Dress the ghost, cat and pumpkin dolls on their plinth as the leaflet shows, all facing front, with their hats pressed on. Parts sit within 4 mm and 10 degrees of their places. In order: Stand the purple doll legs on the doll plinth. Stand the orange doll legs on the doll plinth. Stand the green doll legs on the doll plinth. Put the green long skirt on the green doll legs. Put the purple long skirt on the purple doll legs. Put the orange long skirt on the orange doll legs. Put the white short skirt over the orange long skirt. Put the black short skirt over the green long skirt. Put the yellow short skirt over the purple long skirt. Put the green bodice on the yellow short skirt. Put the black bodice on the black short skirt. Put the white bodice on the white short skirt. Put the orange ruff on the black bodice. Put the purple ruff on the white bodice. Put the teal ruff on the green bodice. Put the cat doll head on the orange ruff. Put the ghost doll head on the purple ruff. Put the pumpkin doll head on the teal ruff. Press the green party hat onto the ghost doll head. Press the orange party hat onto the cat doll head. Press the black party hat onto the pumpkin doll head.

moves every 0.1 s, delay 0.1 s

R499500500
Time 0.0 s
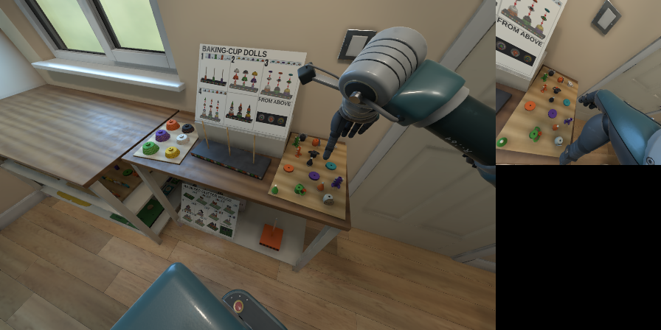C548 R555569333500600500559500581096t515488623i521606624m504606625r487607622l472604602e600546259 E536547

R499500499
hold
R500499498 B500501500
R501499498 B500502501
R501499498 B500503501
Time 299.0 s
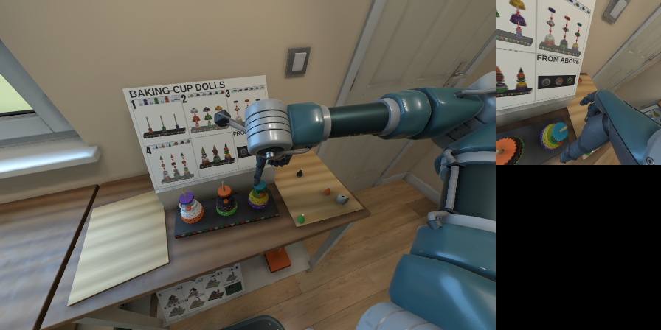C544 R513584334490599505547500588064t515492624i515599625m506544574r490540566l479539560e587530305 E486543

R535501522502489503500t500510500i500494500
R535502525502489503500t500512500i500493500
R531505529501489503500t500510500
R527509533501488503500t500510500i500493500
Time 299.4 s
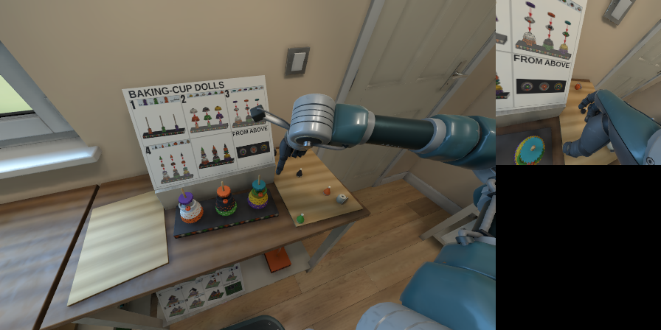C544 R527585345484599505533500594047t515504625i515589625m506544574r490540566l479539560e604540292 E486543

R526511534502488503500t500504500
R527511535502489503500t500505500i500493500
R524511535501488503500i500495500
R519513537501488502500i500495500
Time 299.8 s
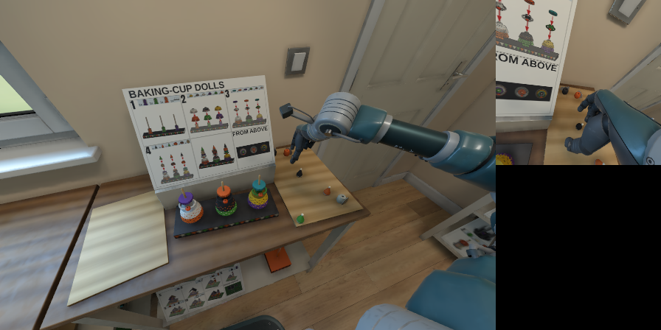C544 R539590360480598503516501599036t515512625i515582625m506544574r490540566l479539560e611548284 E486543

R508514538501487502500t500503500i500495500e495499508
R499515539501486502500t500503500e488495518
R493515541501486502500t500504500
R491516542501486502500t500501500i500498500
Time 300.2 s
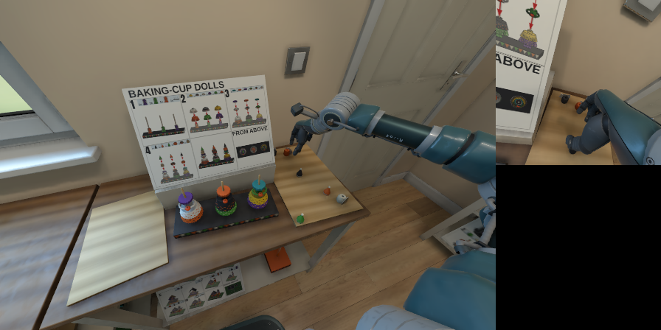C544 R542596376477597498496501600030t515515625i515576625m506544574r490540566l479539560e609549287 E486543

R489516541501487502500t500505499i501493499m500500498r500500498l500501498
R487515539500488502500t500502500i500498500m500499500r499500500l500501500
R483516534500490501500i500502500m500500501r500500501l500500501
R480518529501492501500
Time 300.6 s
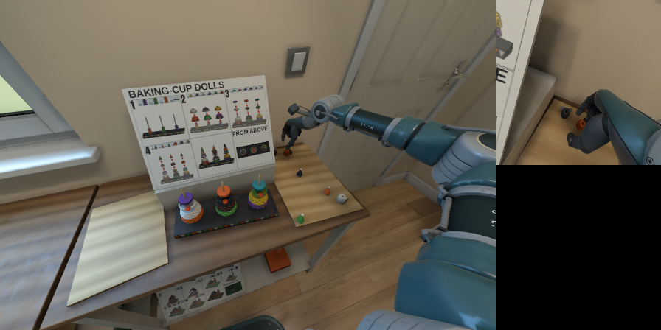C544 R538603394475597493477501597024t515519624i515573625m506543574r490540565l479540559e599549299 E486543

R481520521501494501500
R485521514
R490519506500499500500
R495516500
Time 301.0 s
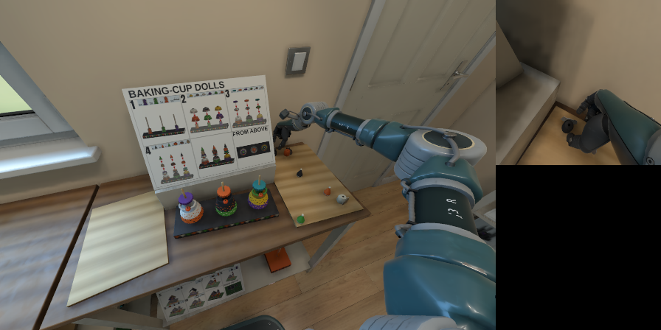C544 R532612402475596492470500595026t515518625i515575625m506544575r490540566l479539560e589554309 E486543

R498511498
R499508498
hold
hold
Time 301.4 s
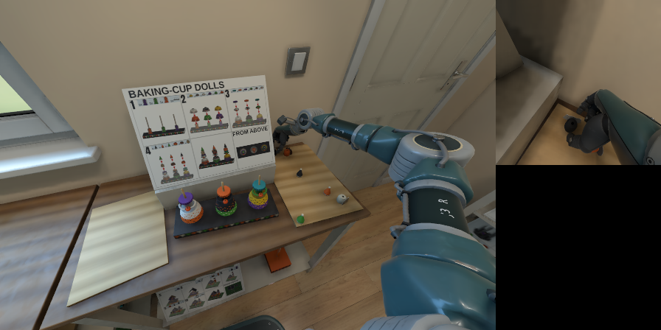C544 R531617402475596492470500595026t515518625i515575625m506544575r490540566l479539560e587557310 E486543

R499499499
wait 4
R498502499i500499500
R496506500
R497510500
